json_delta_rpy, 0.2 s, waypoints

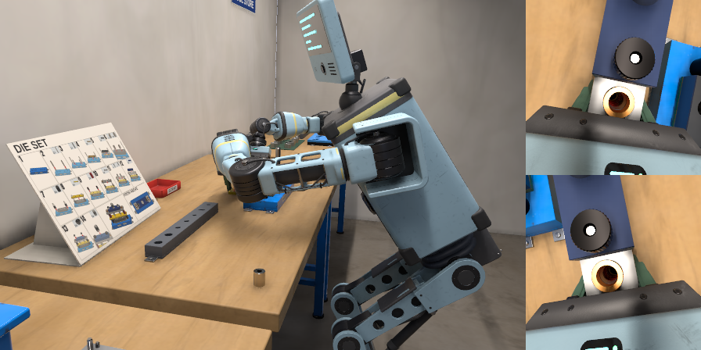R 496 -325 18, 5 48 -88, 99 -11 0, 56. L 517 -136 19, -5 -47 -88, -99 12 -1, 56. Base. Camera 223 1329 420, 14 -96 -23, -99 -14 2

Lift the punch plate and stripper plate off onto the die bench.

{"right": {"position": {"x": 0.5, "y": -2.8, "z": 1.0}, "rotation": {"roll": 0.1, "pitch": 0.3, "yaw": -0.4}, "grip": 0.42}, "left": {"rotation": {"roll": -0.2, "pitch": 0.4, "yaw": 0.8}, "grip": 0.64}, "base": {"forward": -0.1, "left": 0.0, "turn_left": 0.0}}
